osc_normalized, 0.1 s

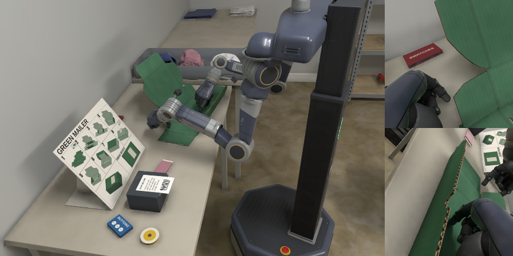R 454 -34 16, 27 2 -96, -4 100 1, 49, tips 12 3 124, 15 91 125, 6 43 74, -10 41 66, -22 39 60. L 540 208 41, 14 -44 -89, -99 -11 -10, 34, tips 15 -13 125, 15 -80 125, 6 -43 74, -10 -40 66, -21 -39 60. Base. Camera -253 1123 812, 47 -69 -56, -85 -52 -8

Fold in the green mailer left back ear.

[0.000, 0.000, 0.000, 0.000, 0.000, 0.000, 0.29, 0.000, 0.000, 0.000, 0.000, 0.000, 0.000, 0.000, 0.000, 0.000, 0.000, 0.000, 0.000, 0.000, 0.000, 0.000, 0.006, -0.035, -0.006, -0.002, -0.004, 0.005, 0.30, 0.000, 0.000, 0.000, 0.000, 0.000, 0.000, 0.000, 0.000, 0.000, 0.000, 0.000, 0.000, 0.000, 0.000, 0.000, 0.000, 0.000, 0.000]
